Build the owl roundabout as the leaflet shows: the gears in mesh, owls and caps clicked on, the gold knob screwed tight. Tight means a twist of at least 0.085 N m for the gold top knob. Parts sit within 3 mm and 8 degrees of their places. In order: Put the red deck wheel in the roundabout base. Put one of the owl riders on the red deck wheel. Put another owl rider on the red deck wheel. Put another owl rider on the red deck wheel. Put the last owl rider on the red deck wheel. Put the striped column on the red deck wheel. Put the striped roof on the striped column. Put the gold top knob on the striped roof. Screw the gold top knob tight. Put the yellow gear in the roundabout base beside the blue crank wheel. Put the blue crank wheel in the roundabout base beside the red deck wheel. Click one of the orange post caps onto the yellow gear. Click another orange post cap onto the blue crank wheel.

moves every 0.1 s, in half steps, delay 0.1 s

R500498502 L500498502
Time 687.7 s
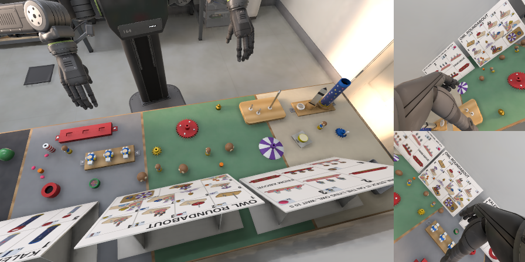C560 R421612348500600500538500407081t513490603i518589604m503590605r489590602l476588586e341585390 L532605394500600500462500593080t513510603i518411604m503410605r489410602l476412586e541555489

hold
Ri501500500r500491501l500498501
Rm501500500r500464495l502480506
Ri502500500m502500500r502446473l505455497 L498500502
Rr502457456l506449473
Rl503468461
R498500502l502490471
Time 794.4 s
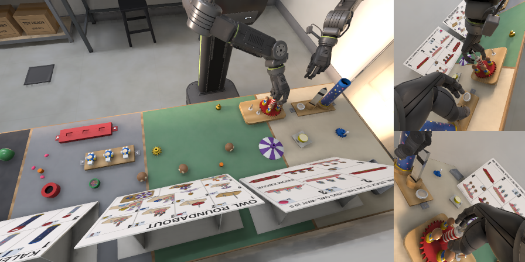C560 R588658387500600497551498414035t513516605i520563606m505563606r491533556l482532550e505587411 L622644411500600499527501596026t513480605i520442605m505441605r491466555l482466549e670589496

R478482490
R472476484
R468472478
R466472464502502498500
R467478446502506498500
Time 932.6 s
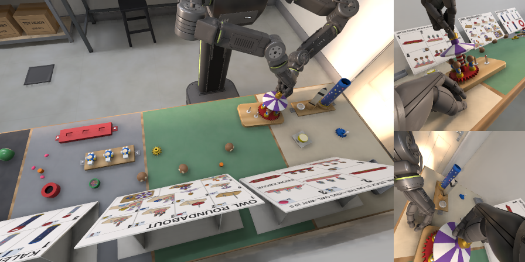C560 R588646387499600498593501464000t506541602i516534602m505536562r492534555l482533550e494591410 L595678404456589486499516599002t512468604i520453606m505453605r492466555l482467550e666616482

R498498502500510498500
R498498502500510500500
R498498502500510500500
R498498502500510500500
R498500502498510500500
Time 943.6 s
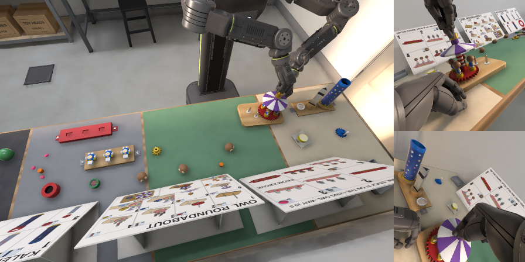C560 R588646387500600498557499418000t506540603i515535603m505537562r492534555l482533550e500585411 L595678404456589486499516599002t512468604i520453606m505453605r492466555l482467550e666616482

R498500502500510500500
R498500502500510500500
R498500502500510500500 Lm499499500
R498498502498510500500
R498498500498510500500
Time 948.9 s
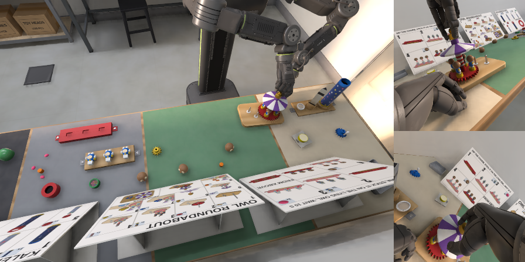C560 R588646387499600498523499403025t513513604i512565605m505537562r492534555l482533550e509584412 L595678404456589486499516599002t512468604i520453606m505453605r492466555l482467550e666616482

R498498500500462500500
R498498502500456500500
R498498500500454500500
R498498502500454500500
R496498500500454500500
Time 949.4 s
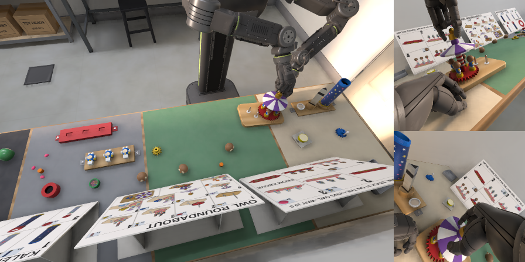C560 R588646387499600498546499411025t513513604i512565605m505537562r492534555l482533550e504585411 L595678404456589486499516599002t512468604i520453606m505453605r492466555l482467550e666616482

R496498502500456500500
R496500500500456500500
R498500502500454500500
R498500500502454500500
R498498500502456500500
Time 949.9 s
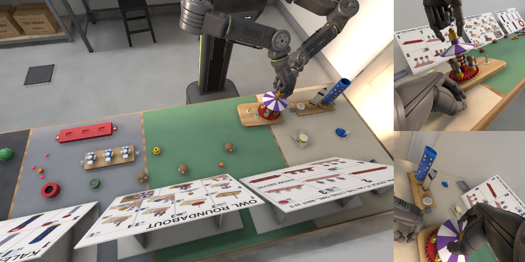C560 R588646387499600498571499430025t513513604i512565605m505537562r492534555l482533550e498586410 L595678404456589486499516599002t512468604i520453606m505453605r492466555l482467550e666616482

R498498500500468500500
hold
hold
hold
Lm500499500
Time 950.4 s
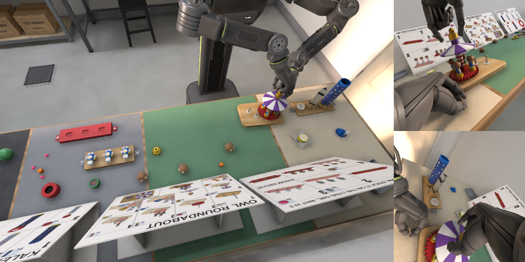C560 R588646387499600498582500443025t513513604i512565605m505537562r492534555l482533550e495588410 L595678404456589486499516599002t512468604i520453606m505454605r492466555l482467550e666616482

hold
L498500502t500503500i500497500m500496500
R498494502 L500496504t500508500i500491499m500489500
R498486502 L502488506t500508500i500491500m500487501
R498476502 L506478508t500508500
R498466502 L508468512
R496460502 L508460514t500501500m500498500
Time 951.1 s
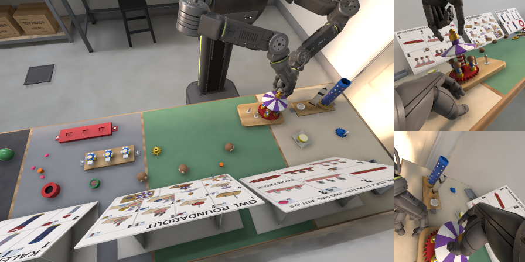C560 R588644387499600498582500443025t513513604i512565605m505537562r492534555l482533550e495587410 L596677405456589486499515599019t512476604i520445605m505443605r492466555l482467550e667616483

R494458500502502500500t500503500i500498500 L506454516m500503500
R484464494502512498500t500508500i500492500 L504462512
R470474486504522496500t500512500i500489500 Lm500503500
R458486479504532494500t500511500i500489500
R450496475504536494500t500510500i501490500
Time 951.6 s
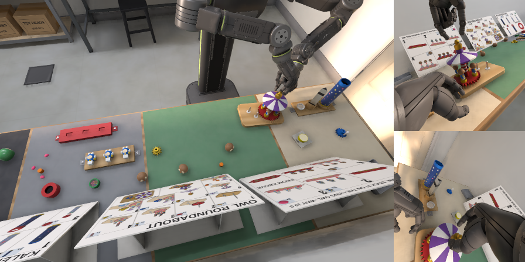C560 R587637386500600499579499439015t513520604i512559605m505537562r492534555l482533550e493584411 L597670407456589486499516599021t512477604i520444605m505444606r492466555l482467550e668611486

R446502471506538494500t500502499i500497499
R442504471506538494500t500499500i500499500e466494504
R442504471506540494500t500501500i500499500e466496504
R442502469504540494500t501505499i501495499m500500499 L498494500t500503500i500497500m500497500
R444504469504540496500t500501500i500499500m500499500 L498472498502500492500t500509500i500491500m500492500
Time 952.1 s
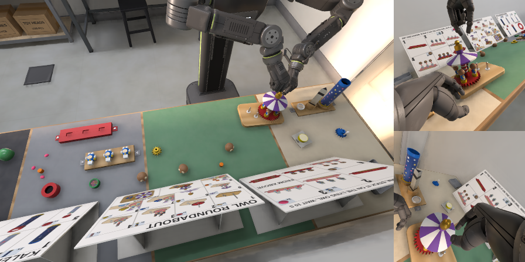C560 R576638380505600502559499419004t513527604i513550605m505537562r492534555l482533550e485583412 L597669407456589486499515599020t512477604i520444605m505444605r492466555l482467550e668611486

R444510469504538496500t500499500m500499500 L494444494506500484500m500492500e496450478
R448524473506536494500t500504499i500496499m500500499r500500499e482504502 L492416490508502478500e490426468
R452542479504534492500t500500501i500500501m500501500r499500500e476522500 L490400486510502474500e486412460
R458564485504532492500t500501500i500499500 L488392484510502472500
R462584488504528492500t500506498i501494498m500500499r500500499l500500499 L488390484510502470500
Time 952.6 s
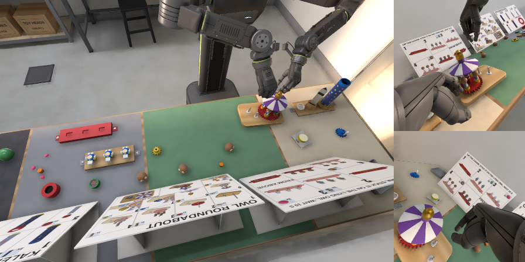C560 R566642374510599504537500407000t513530604i513548605m505537562r491534555l482533550e479585412 L597657405466593490501511599038t512486604i520435606m505436605r492466555l482467550e667599481

R468596488502526490500t500501500i500499500m500499500r500500501l500500501 L484398478510502470500
R472600488502524490500t501505499i501495499m500500499r500500499l500500499 L478412468510502472500
R476596490502522492500t501508497i501492497m500500497r500500498l500500498 L467432450510502474500
R480586492502518494500t499497501i499504501m500500501r500500501l500500501 L459450434508502474500e429442419
R486572496t499496501l500500501 L453466421506502474500e419454411
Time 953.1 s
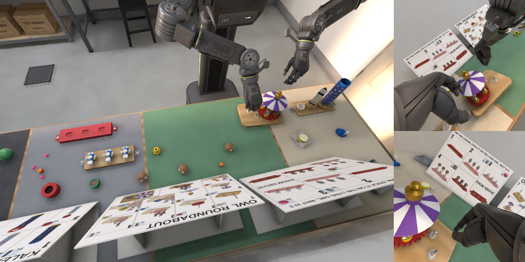C560 R560660372516599504521500402000t513534603i514543604m505537560r491534554l482533548e477596411 L594640399484599496504504600038t512486604i520435606m505436605r492466555l482467550e658585470

R490558500500506496500m500500502r500500502 L451478417506500476500e413462413
R496546502t500498501 L455488425504500480500
R498536504 L463500438502500484500
R500528504 L475514458
R502520502 L486526474
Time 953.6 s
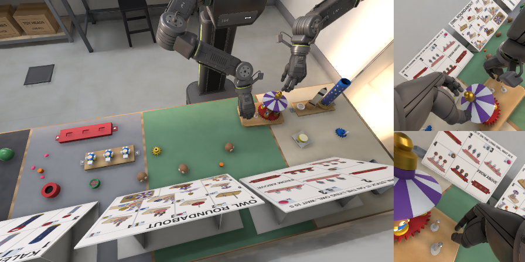C560 R559670371518598504517501402000t512530604i513549605m505537562r492534556l482533550e477601410 L586637385498600501505499600038t512486604i520435606m505436605r492466555l482467550e646580458

L494532486
L496534492
L498534496
L498532500
L498526500
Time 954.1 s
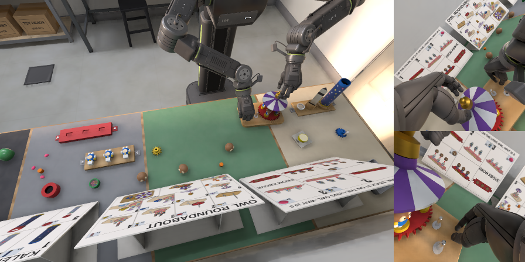C560 R559673371518598504517500402000t512530605i513549605m505537562r492534556l482533550e478603410 L584643381500600500505500600038t512486604i520435606m505436605r492466555l482467550e642583454

L498520500
hold
hold
L500502502
hold
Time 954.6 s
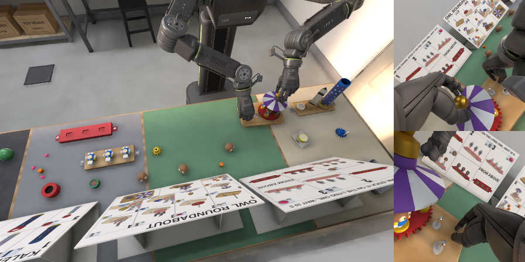C560 R559673371518598504517500402000t512530605i513549605m505537562r492534556l482533550e478603410 L584647381500600500505500600038t512486604i520435606m505436605r492466555l482467550e642585453

hold
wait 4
R502498504 L502498504
hold
hold
hold
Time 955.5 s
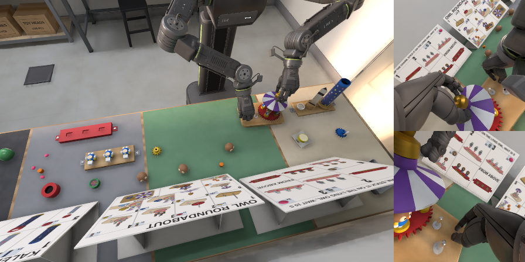C560 R559673371518598504517500402000t512530605i513549605m505537562r492534556l482533550e478603410 L584647381500600500505500600038t512486604i520435606m505436605r492466555l482467550e642585453

hold
R500500502
R502504500
R506508500
R506512500
R504514502
R500516504
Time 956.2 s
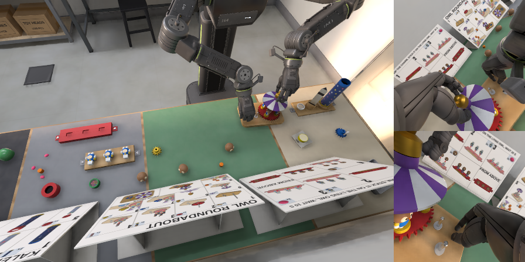C560 R560674371518598503517500402000t512530605i513549605m505537562r492534556l482533550e479604410 L585647381500600500505500600038t512486604i520435606m505436605r492466555l482467550e642585453

R500514502
R500512502
hold
R500510500t502500500
hold
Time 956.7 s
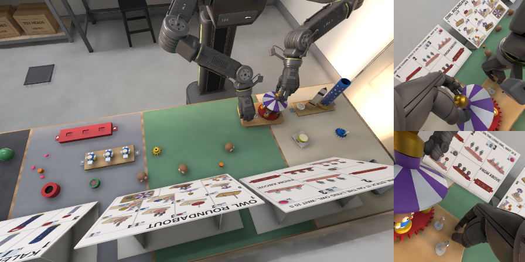C560 R560674371518598503517500402000t512530604i513549605m505537562r492534556l482533550e479604410 L584647381500600500505500600038t512486604i520435606m505436605r492466555l482467550e642585453

hold
R500510502t502500500
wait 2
Rt503500501 L498498500
Lt500497500i500503500m500503500
Lt500495500i500505500m500505500
Lt500495500i500505500m500505500
Lt500496500i500506500m500505500
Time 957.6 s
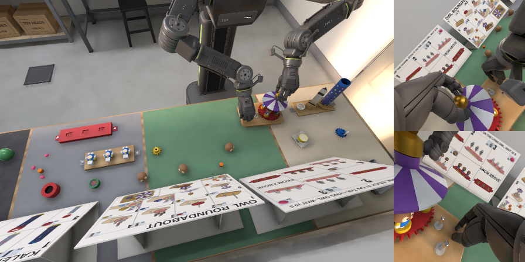C560 R560674371518598503517500402000t512530605i513549605m505537562r492534556l482533550e479604410 L584646381500600500505500600030t512482604i520439606m505440605r492466555l482467550e642585453

Lt500496500i500506500m500506500
Rt503499500 Li500506500m500505500
Lt500496500i500506500m500506500
Lt500496500i500506499m500500499
R500508502 Lt500498500i500501499m500500499
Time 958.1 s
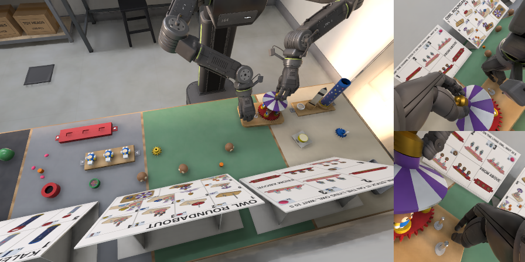C560 R560674371518598504517500402000t512530604i513548605m505537562r492534556l482533550e479604410 L584646381500600500505500600019t513478605i520447606m505444606r492466555l482467550e642585453

Rt504500501 Lt501492498i499505498m500506497l500500499
R500510502 Lt501485496i499508498m500510497r500500497l501500498
Lt501484495i499509498m500511497
R502510502 Li499509497l501500498
Lr500500498l501500498
Lm499510496r500500498
Lr500500498l500500498
Lr500500498l500500498
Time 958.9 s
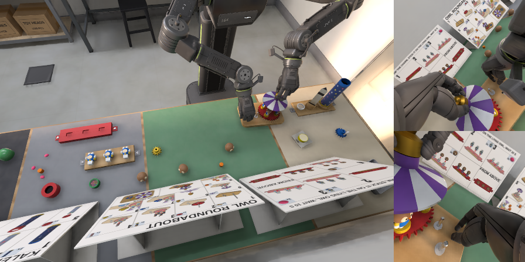C560 R560674371518598504517500402000t513530605i513549605m505537562r492534556l482533550e479604410 L584646381500600500505500600016t513476604i520449605m505446606r492466551l483467547e642585453

Rt503499500 Lr500500498
Lr500500498l500500498
hold
Rt503500500 L500498500500504500500
L500498502500508500500
L500500502500510500500i498507498r500499499l500499499
L502500502500512500500e502498502
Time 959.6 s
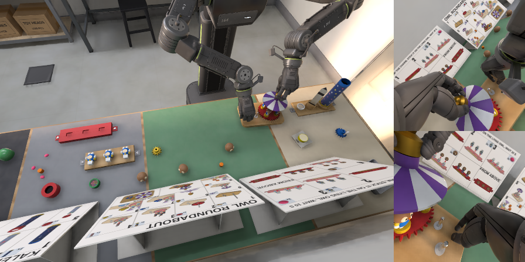C560 R560674371518598504517500402000t512530604i513549605m505537562r492534556l482533550e479604410 L584646381500600500507500600016t513476604i520449605m505446606r492466549l482467544e642585453

L500500502500512500500
L500498502500514500500
Rt504500500 L500498502500514500500r500499499l500499499
L502498502500514500500
L502498502500512500500
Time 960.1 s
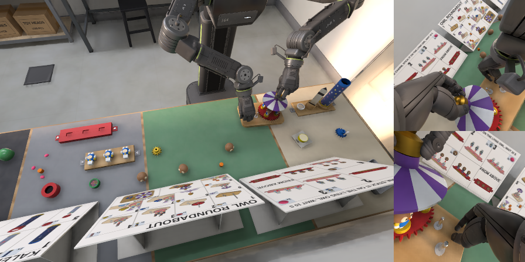C560 R560674371518598503517500402000t513530604i513548605m505537562r492534556l482533550e479604410 L584646381500600500516500599016t514476604i520449605m505446606r492465547l482465543e643585453

L500498502500512500500
L500498502500512500500
L500498502500514500500
L500500502500514500500t498483494i499509497m500510496r499499500
Rt502501500 L500500502500514500500t498480493i499510496m500511495
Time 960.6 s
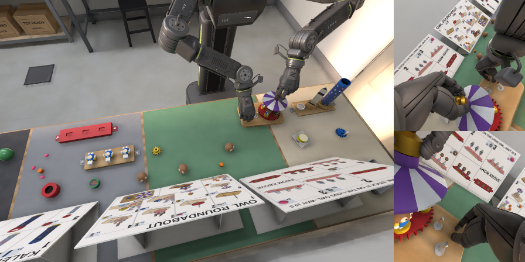C560 R560674371518598503517500402000t513530604i513548605m505537562r492534556l482533550e479604410 L584646381500600500524500597016t515476604i520448605m505446606r492465547l482465542e644586454

L500500502500514500500t498478492i498511496m500512495
Ri500501501 L500500502500512500500
Rt502501501 L500498502500510500500t497479492
L500498502500508500500
Ri500503500
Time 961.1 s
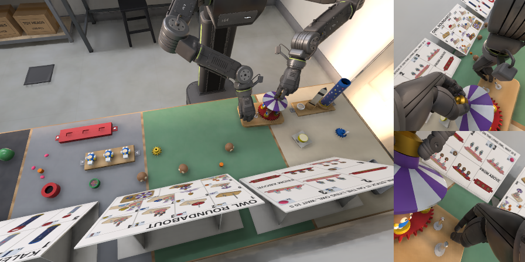C560 R560674371518598503517500402000t514531605i513547606m505537562r492534556l482533550e479604410 L584646381500600500532500595014t515475604i520449605m504446605r491464547l482465542e645586455

Rt500499500 L500500502500506500500
L500500502500500500500
Lt495479492
Rt500498500
hold
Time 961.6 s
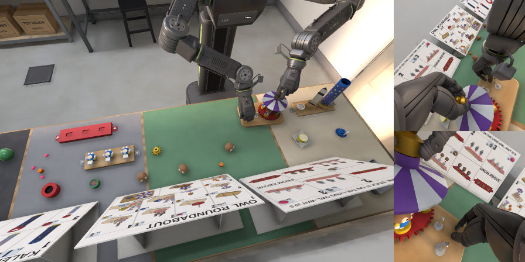C560 R560674371518598503517500402000t514531604i514549605m505537562r492534556l482533550e479604410 L584646381500600500532500595014t515475604i520449605m504446605r491464547l482465542e645587455

Rt499498501
Ri499501501 Lt494479491m501513494
Rt499502499i500497499
Rt500508497i501492497m500500498r500500498l501500499
Ri501491497m500500497l501500498 Lt493479492m500512495
Rt499499501i499503501m500500501r500500501l500500501
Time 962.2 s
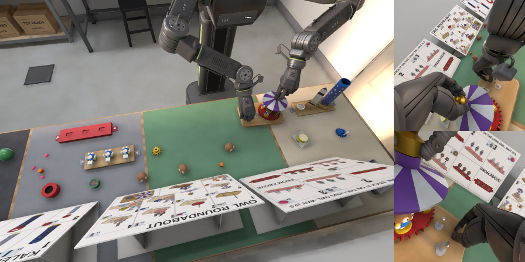C560 R560674371518598503517500402000t514534603i514543603m505537560r492534554l482533549e479604410 L584646381500600500532500595015t515475604i520449605m505446606r491464547l482465542e645587455

Rt499496502i499505502r500500501l500500501
Rt499495502m500500502
R498510502t499494501i500503501
hold
Rt498493502i499504501
Rt498493502 Lt493479492i499510497
Ri499505501
Rt497492502
Rt497491502i499505501
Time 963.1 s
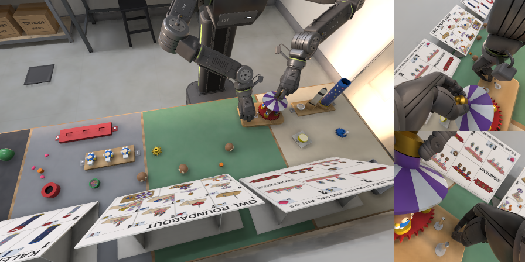C560 R560674371518598503517500402000t513533604i513548605m505536562r492534555l482533550e479604410 L584646381500600500532500595015t514475604i521450605m505446606r491464547l482465542e645587455

hold
Rt497490502 Lt493482493i498507497m500511495
Lt497492498i499503499m500505498
Rt497489502 Lt500501500i500499500m500499500
Ri499505502 Lt500501500
Rt496488502 Lt499502500i500499500m500498500
L500500500t499502500i500498500m500498500
Ri499505501 Lt499504500i500495500m500496500
Lt499509500i500487499m501491499r500500501l500500502
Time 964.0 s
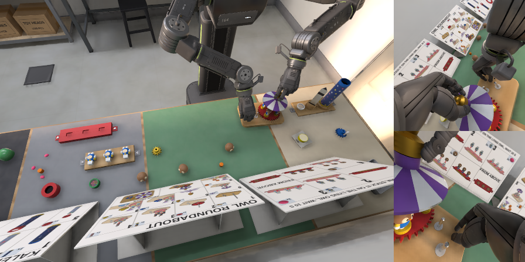C560 R561674371518598503517500402000t512530604i513548606m505536562r492534555l482533550e479604410 L584646381500600500533500595021t514478604i521446606m504443606r491464547l482465542e645587455

Lt499508500i499489499m501493499r500502505l501502503
Lt499505500i499493500r500501504l500501504
Lm500499500r500501506
R498510504 Lt499500500l500500501
Lr500501503l500500501
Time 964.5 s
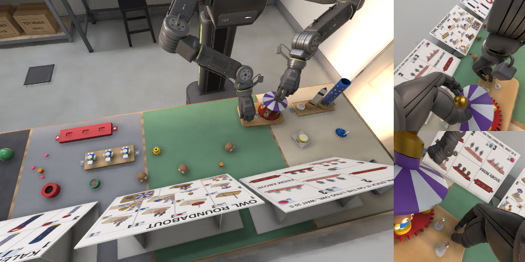C560 R561674371518598503517500402000t512530604i513548606m505536562r492534555l482533550e479604410 L584647381500600500533500594038t513486604i520435605m505435605r491466553l481466546e645587455

Rt498491502 Ll500500501
Ri499505500 Lr500500501
Ll501500501
Ll501500501
Ri500501500 Ll500500501
Ri500497500 Ll500500501
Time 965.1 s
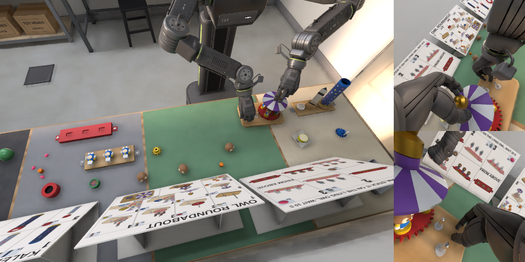C560 R561674371518598503517500402002t512530605i513553606m505537562r492534555l482533550e479604410 L584647381500600500533500594038t513486604i520435605m505435605r491466555l482466548e645587455

Ll500500501
Ri500496500
hold
Ri500498499
Rt499492501
L498500500
hold
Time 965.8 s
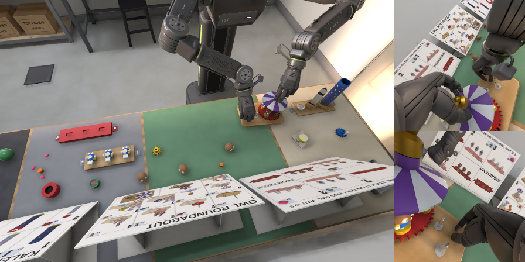C560 R561674371518598503517500402000t512530605i513548605m505537562r492534555l482533550e479604410 L584647381500600500533500594038t513486604i520435605m505435605r491466555l482466549e645587455

Ri500501501
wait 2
R500502502
R500502504t499493501i500501500
R500498504
R498494504t499494501
R498492504
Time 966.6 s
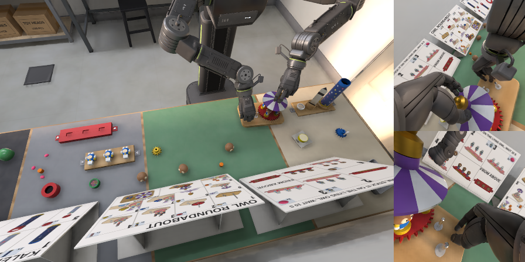C560 R561674371518598503517500402003t512527605i514548606m505537562r492534555l482533550e479604410 L584647381500600500533500594038t513486604i520435605m505435605r491466555l482466549e645587454

Rt500498501
Rt501505500
Rt501507499
hold
hold
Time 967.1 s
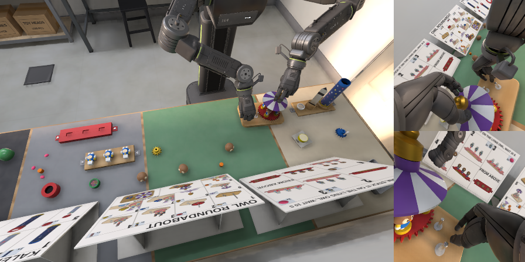C560 R560673371518598504517500402002t512528605i514549606m505537562r492534555l482533550e479603410 L584647381500600500533500594038t513486604i520435605m505435605r491466555l482466549e645587455

R498492502t500496500i499505500 L502494504
R496484500t500490500i499511500 L502486504
R494472500t500489500i499511500 L504476504
R490462498 L504466502
R484456498 L506458502
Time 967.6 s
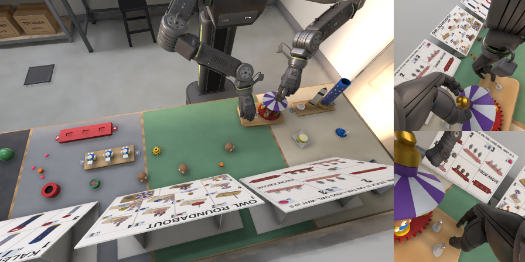C560 R560670371518598503517500402015t512520605i513559606m505537562r492534555l482533550e478602410 L585645381500600500533500594038t513486604i520435605m505435605r491466555l482466549e645586455

R474454496 L508454504500498500500
R452460495500504500500 L516458504500492500500
R428470493500506500500 L526466504500482498500
R406480489500510500500 L538476502500474498500
R394488485500510500500 L546486499500466496500
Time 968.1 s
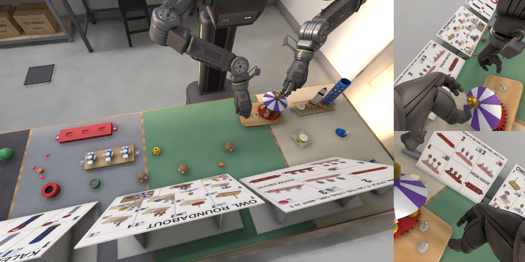C560 R552663370519598503515500401018t512518605i512560606m505537562r492534555l482533550e471598412 L588637381501600500528500596038t513486604i520435605m505435605r491466555l482466549e646583457

R388490483500512500500 L552492499500462496500e504484510
R388490483500512500500 L554496499502460496500
R388490485500512500500 L554496501502460496500
R388492487500512500500e431496545 L554496503502460494500
R390492487500512500500 L554496503500460494500
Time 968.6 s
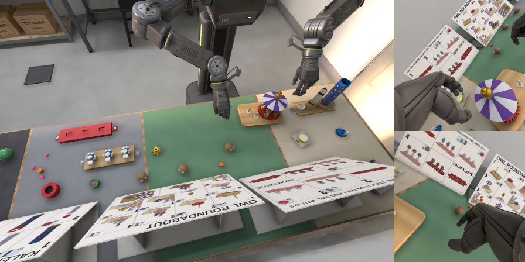C560 R530661366519598501508500400018t512518605i512560606m506537562r492534555l482533550e455597420 L598636381503600501503499600038t513486604i520435605m505435605r491466555l482466549e648580460

R390492487500512500500 L554494503500460494500
R390494487500512500500 L554494503500460496500
R388496485500512500500 L554496503500460496500
R390496487500510500500 L554496501500460496500e496490500
R390494487500510500500 L556496501500460494500
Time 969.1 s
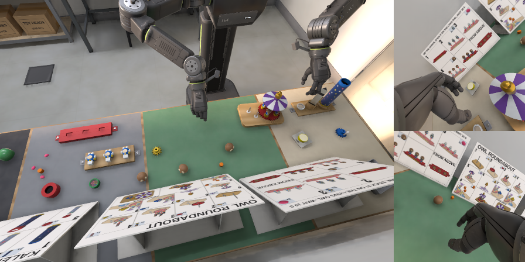C560 R509660363520598500500500400018t512518605i512560606m505537562r492534555l482533550e442598430 L608635381505600503476499597038t513486604i520435605m505435605r491466555l482466549e649579461

R390492489500512500500 L556494499502460494500
R390494489500512500500 L556494499502460494500e488484496
R390494489500512500500 L556494499502460496500e484476496
R390496489500512500500 L556496501500460496500e484478496
R396496491500510500500 L552494501500462496500e486484496
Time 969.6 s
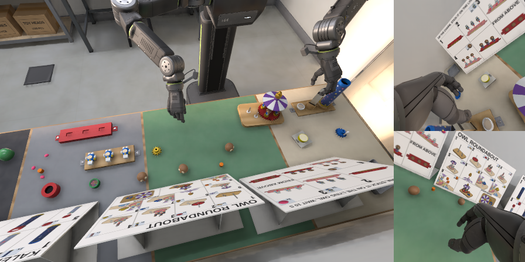C560 R487659360520598499492500400018t512518605i512560606m505537562r492534555l482533550e432600440 L619634381507600505451499587038t513486604i520435605m505435605r491466555l482466549e648576461

R408494493500510500500 L546494503500466496500e484484494
R426494495500508500500 L538494502500472496500e484484494
R446496497500506500500 L528496502500480498500e484482494
R466496498 L518498502500488498500
hold
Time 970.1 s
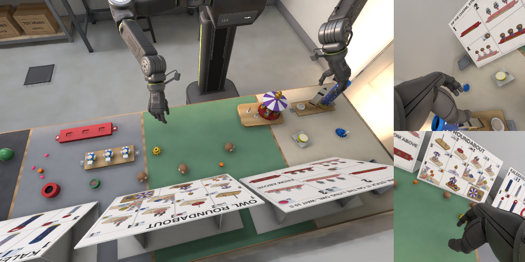C560 R471659358521598498487500401018t512518605i512560606m505537562r492534555l482533550e428601447 L627634381508599507434500575038t513486604i520435605m505435605r491466555l482466549e645572461

hold
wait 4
R502498502 L502498504
R504498502
hold
hold
